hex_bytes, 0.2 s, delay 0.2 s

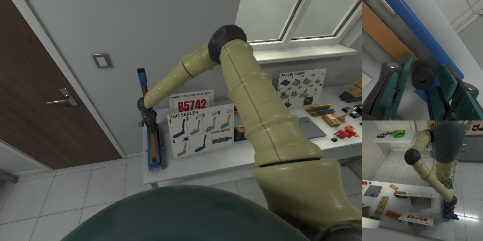R -198 742 589, -3 99 13, -69 -11 71, 35. Base. Head -8 49. Camera 849, 0 76 65, 100 0 0

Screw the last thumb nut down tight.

800800800800800800D12800800800800800
